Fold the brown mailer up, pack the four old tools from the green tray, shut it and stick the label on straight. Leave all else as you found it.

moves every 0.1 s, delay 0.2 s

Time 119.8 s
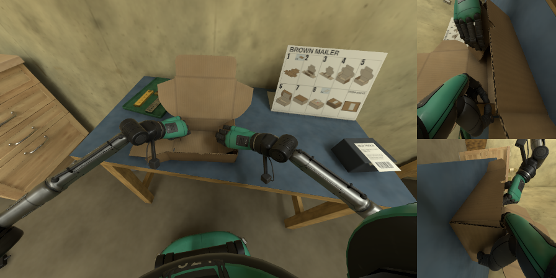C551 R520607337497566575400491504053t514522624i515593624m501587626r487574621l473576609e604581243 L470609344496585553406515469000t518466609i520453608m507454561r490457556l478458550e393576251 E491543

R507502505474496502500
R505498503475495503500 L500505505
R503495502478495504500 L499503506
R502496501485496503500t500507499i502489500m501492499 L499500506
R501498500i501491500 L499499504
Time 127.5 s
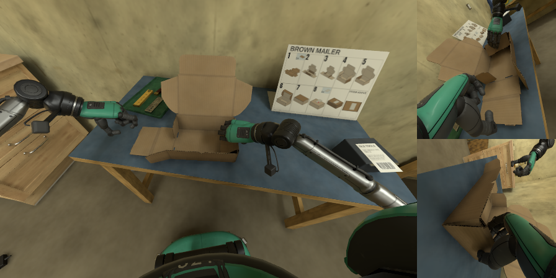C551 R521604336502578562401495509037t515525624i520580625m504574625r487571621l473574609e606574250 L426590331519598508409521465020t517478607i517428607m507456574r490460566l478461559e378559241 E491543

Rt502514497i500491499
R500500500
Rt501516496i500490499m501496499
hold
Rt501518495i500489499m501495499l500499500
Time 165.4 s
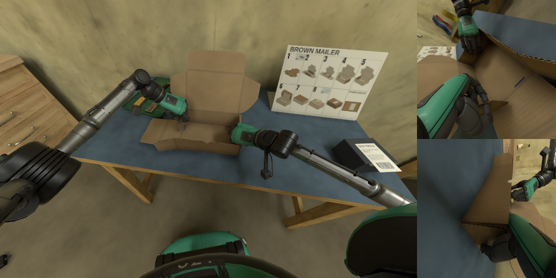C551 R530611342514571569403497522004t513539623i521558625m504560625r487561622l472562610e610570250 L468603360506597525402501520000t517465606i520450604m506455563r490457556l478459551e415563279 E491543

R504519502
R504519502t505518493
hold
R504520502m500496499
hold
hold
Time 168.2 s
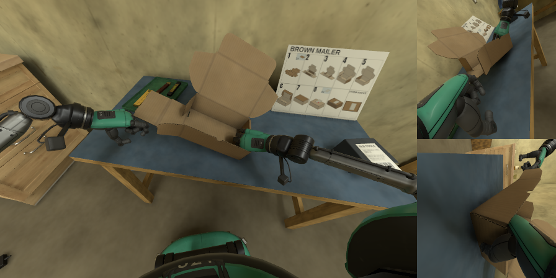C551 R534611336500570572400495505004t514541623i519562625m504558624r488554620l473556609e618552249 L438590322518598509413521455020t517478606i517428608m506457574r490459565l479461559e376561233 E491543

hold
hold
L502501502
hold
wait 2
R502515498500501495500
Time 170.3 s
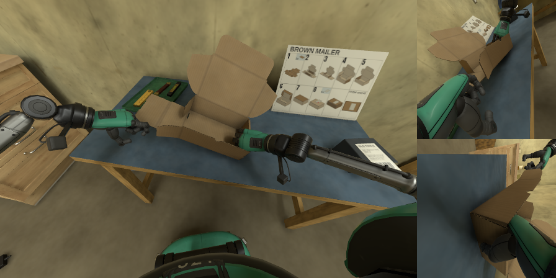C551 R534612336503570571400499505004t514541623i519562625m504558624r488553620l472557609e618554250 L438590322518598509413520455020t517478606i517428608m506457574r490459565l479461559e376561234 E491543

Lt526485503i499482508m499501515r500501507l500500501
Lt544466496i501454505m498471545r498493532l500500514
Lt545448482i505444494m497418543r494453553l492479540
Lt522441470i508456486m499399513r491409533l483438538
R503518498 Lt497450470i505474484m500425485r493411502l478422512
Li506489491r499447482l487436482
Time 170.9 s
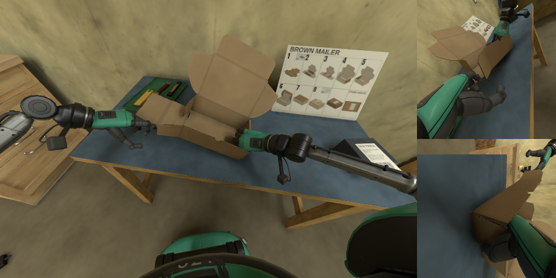C551 R534612336503570571400500505004t515540623i519561625m504557623r488553620l472557609e618554250 L438590322518598510413521455032t568437599i519375611m504403627r485435615l477453591e376561234 E491543

Lt490488492i504497497m500491493l498481490
Lt497504506i504508507m500517510r502506504l501497498
Lt493511514i503519516m500575512r504554517l503519513
Lt485518518i503524517m501601474r507594490l512561508
Lt476518513i502518512m501577441r506584450l517578475
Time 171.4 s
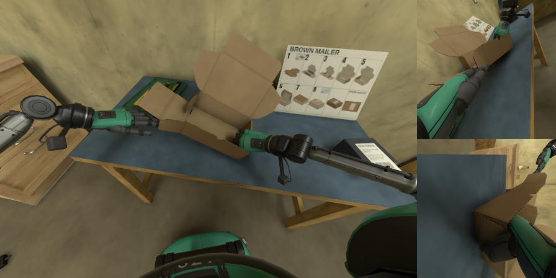C551 R534612336503570572400499505004t516540623i518561625m504557623r488553619l472557609e618553249 L438590322518598510413521455019t559400578i527364604m504367618r483368609l460383592e376561233 E491543

Lt481511506i501509505r505543443l512555454
Lt489505501i500508504
Lt497503500i500503502m500499493l503500482
Lt500503500i500504502r500499494
Li500503501l501500496
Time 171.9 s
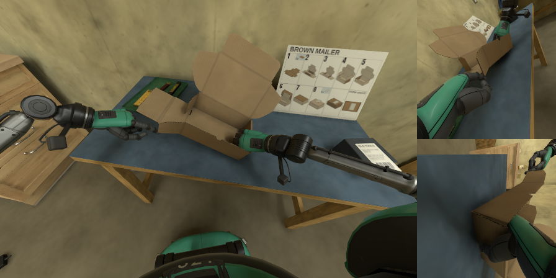C551 R534612336504570572400500505004t516540623i518561625m504557623r488553619l472557609e618554250 L438590322518598510413520455000t533419594i529387620m505460566r490463563l477463559e376561234 E491543

L495500500i500502501r500500498
R501516499 L486497496t499501501r500500499l500500499
L478495492
R501515499 L475494491t499500500
R501515499500500495500 L480496494
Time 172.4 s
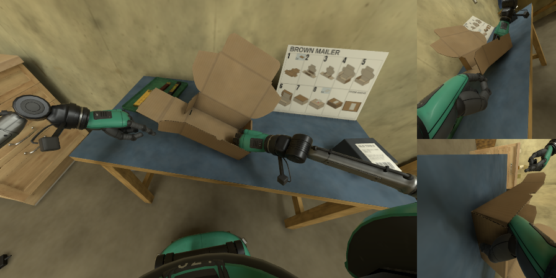C551 R534612336504570572400500505004t516540623i518561625m504557623r488553619l472557609e618554249 L435589321518598510413521455000t533422594i529390622m505459564r490463559l478463554e375560232 E491543

R499515499499500491500 L489499498
R498515499498500488500
R498515499497500486500
R498515499497500486500
R499515499498500487500
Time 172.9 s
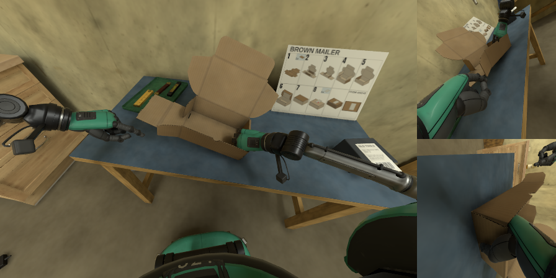C551 R534612336511571570401510506004t516540623i518561625m504557623r488553619l473557609e617556251 L428588318518598510413521455000t532422594i529390622m505459564r490463559l478463554e372556227 E491543

R499516499498499488500
R500516499498499488500
R500516499497499488500
R500516499498499488500
R501516498498499491500
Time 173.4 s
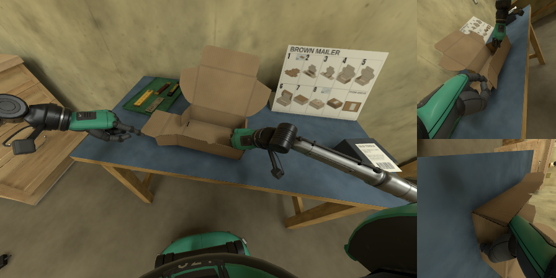C551 R532611336525570567404529505004t516540623i519561625m504556623r488553619l472557609e612564256 L428588318518598509413521455000t532422594i529390622m505459564r490463559l478463554e373556227 E491543

hold
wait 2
R504515498t503525489i501486495m500496499l500499500
R504513498t501509497i501495499m500499500l500499500
R504512498t500499500i500501500m500501500r500501500l500501500
R504508498499501498500t500500499l500501500
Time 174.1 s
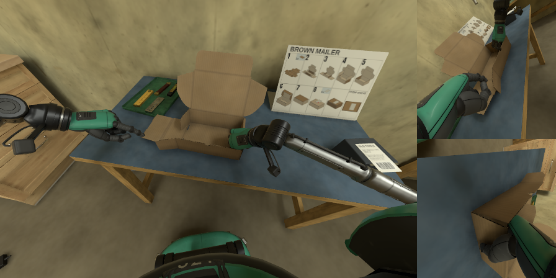C551 R532612336530569565407536504004t516539623i519560625m504556623r488553619l472557609e608568259 L428588318518598509413521455000t532422594i529390622m505459564r490463559l478463554e373556227 E491543

R503491499494505504500t500500499m500501500l500502500
R501472501488510512500i500499500r500501500
R497456505483515518500t500497500i500502500m500504500r500504500l500505500 L501499500
R490456506479517521500t500494500i500504499m500506500r500507501l500507500
R476470512479516520500t499486501i501510500m500512501r500514502l499512500
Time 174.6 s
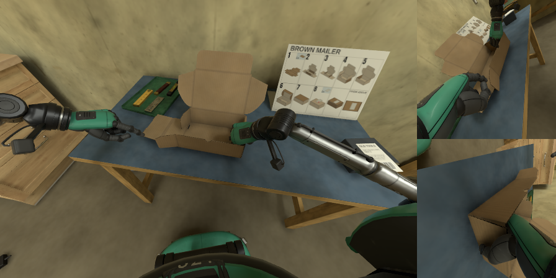C551 R532606335528580552404527509009t516536623i518562625m504558623r488554619l472558609e608566260 L428587318518598509413520455000t532422594i529390622m505459564r490463559l478463554e372556226 E491543

R464488518481513517500t499493501i502505500m500506501r500508501l500506500
R460508519485510513500t499491501i502508501m500508502r500510501l500508500
R466522516490508510500i501504500m500504501
R480538509495505505500t500491500i501509501m500509501r500510500l500509500
R493547503499502502500t500498500i500503500m500503500r500503500l500503500
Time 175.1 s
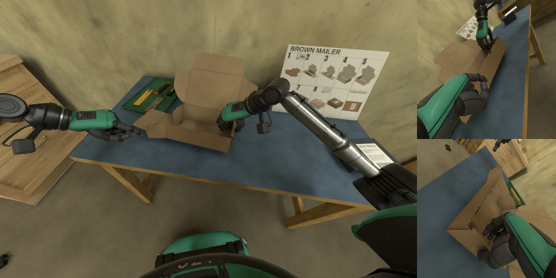C551 R517599341510598519404505527033t515523625i520573625m504570625r488569621l472571609e596572272 L428588318518598509413520455000t532422594i529390622m505459564r490463559l478463554e372556226 E491543

R500544500t500495500i500506500m500507500r500506500l500506500
R501533499t500491500i500510500m500510500r500510500l501510500
R502519500t500488500i500514500m500512500r500513500l501510500
Rt500490500i501518501m500507500
Rt500495500i502520501l500502500
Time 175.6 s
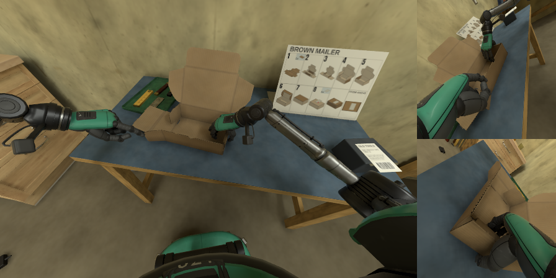C551 R513614344505598518405500530051t515513625i520576624m504582626r488581621l472584610e591578271 L428587318518598510413521455000t532422594i529390622m505459564r490463559l478463554e372556227 E491543

Rt500499500i502522500l500503500
Ri502524500
R500516500i502526499
R500514500i502528498
R499513501i503529497
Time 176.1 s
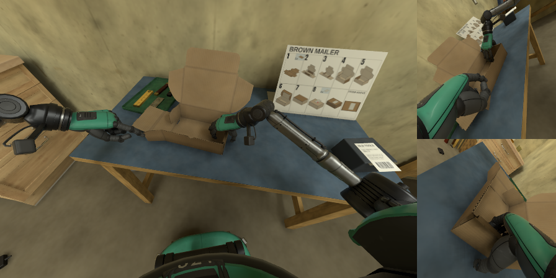C551 R514614344504598518404498530061t515506625i520579625m504587626r488588621l473588609e591578271 L428588318518598510413521455000t532422594i529390622m505459564r490463559l478463554e372556227 E491543

Ri503522496
R499510500
Rt501502500i500493501
Ri499484503m500503502
Ri498482502m500504502
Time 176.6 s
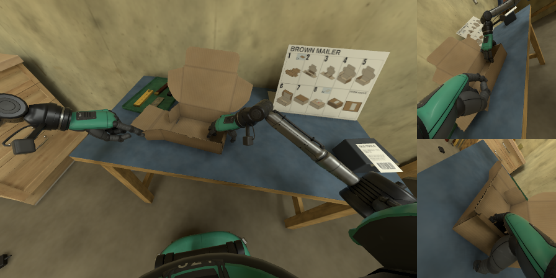C551 R514614344505598518405500530077t514505624i523609622m504584624r488588621l473588610e591578270 L428588318518598509413521455000t532422594i529390622m505459564r490463559l478463554e373556227 E491543

Rt501502500i499481502m500505502
R503509499i499480502m501506502
Ri500480502m501507502
R504506499t500499500i500480502
R504490499t500499500i501480501m501507501
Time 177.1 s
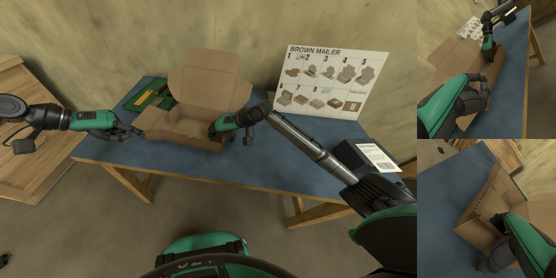C551 R513614344504598518405499530069t515507624i520598624m504584625r488588621l473588610e591579270 L428588318518598509413521455000t532422594i529390622m505459564r490463559l478463554e373556227 E491543

R504472499i501482501
R502455501i501493500m500499499
R498452501i500506500m499496499
R487462506499501499500i500509500
R475476512499503499500
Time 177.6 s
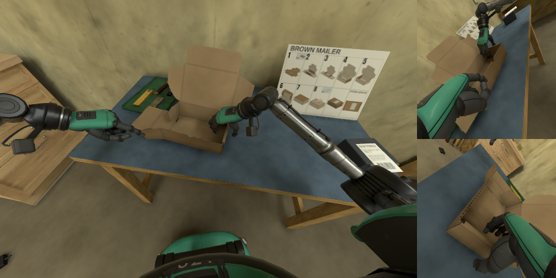C551 R514602343507598517405501530062t515507624i521578625m505590626r488588621l473588609e592576272 L428588318518598509413520455000t532422594i529390622m505459564r490463559l478463554e372556226 E491543

R465489518499505499500
R463499519499506499500
R473516513
R488534506
R498546501
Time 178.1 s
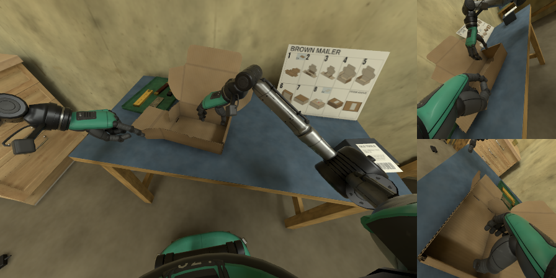C551 R500594350509599514407504536065t515506624i521586625m504587625r488588621l473588609e580573284 L428588318518598509413520455000t532422594i529390622m505459564r490463559l478463554e372556226 E491543

R502548499
R501539499
R501527499
R500514499
R502512499499501499500
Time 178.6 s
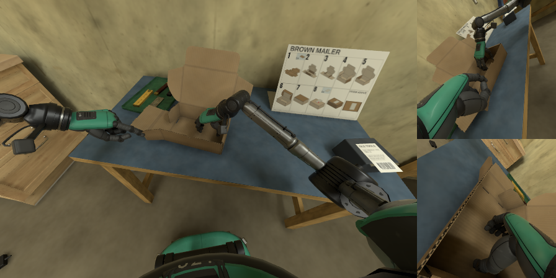C551 R499613351509598515407503536065t515506624i521586625m504587625r488588621l473588609e577579281 L428588318518598509413520455000t532422594i529390622m505459564r490463559l478463554e372556226 E491543

Ri501503501
Ri502503501
hold
Ri502504501
Ri502505501
hold
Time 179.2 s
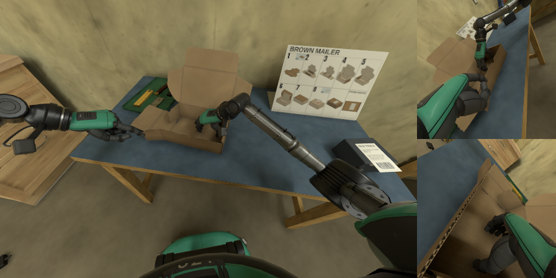C551 R498614352506598516407500537064t515506624i520585625m504587625r488588621l473588609e577580280 L428588318518598509413520455000t532422594i529390622m505459564r490463559l478463554e372556227 E491543

hold
Ri502506500
hold
Ri502507500
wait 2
R501512499498500497500i502507500
R502513499499500499500
R502513499500500501500i502508500
R502513499500500502500
hold
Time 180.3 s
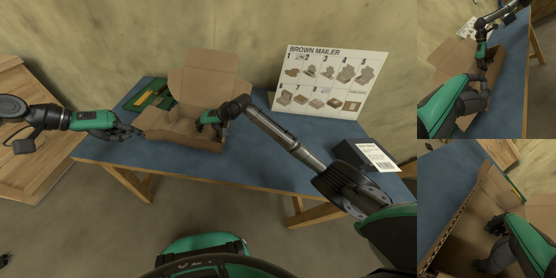C551 R499614351505598517407498537066t515506624i521588625m504587625r488588621l473588609e578580279 L428588318518598509413521455000t532422594i529390622m505459564r490463559l478463554e372556227 E491543

R503512501t502502501i499497500
Rt503502501i499495500
Rt503504501i499499500
Rt502509501i499497501m500498500
Rt502515500i499494501m500496500
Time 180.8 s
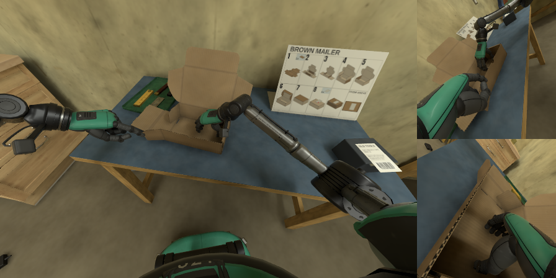C551 R499614351505598517407498537068t513506624i522590625m504587625r488588621l473588609e578580279 L428588318518598509413521455000t532422594i529390622m505459564r490463559l478463554e372556227 E491543

Rt502517499i499493500
R503512500500499502500t502518499i500492500m500497499 L500501502
R508512496500496502500t502514499
R513511491499492502500t502509500i500496500m500501500
R517511488499490502500t502503501
